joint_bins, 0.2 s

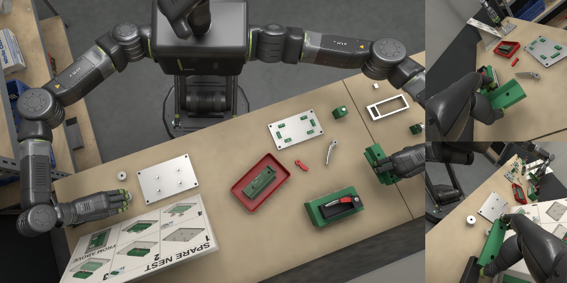R joints 111 44 -97 57 134 -99 -92, 552 -291 85, 0 0 -100, -35 94 0, 96, tips 16 -14 122, 22 113 120, 5 112 123, -12 107 122, -29 105 102. L joints 135 78 -114 52 133 -101 -85, 424 580 119, 5 -10 -99, -41 90 -11, 34, tips 15 -22 124, 24 -71 125, 6 -71 125, -10 -42 56, -22 -42 51. Torso joints 180. Base. Camera 574 45 1009, -23 0 -97, -1 100 0

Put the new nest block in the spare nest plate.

128 128 128 127 128 128 128 255 128 128 128 128 128 128 128 128 128 128 128 128 128 128 128 142 150 137 179 109 151 180 51 128 128 128 128 128 128 128 128 128 128 128 128 128 128 128 128 128 128 128
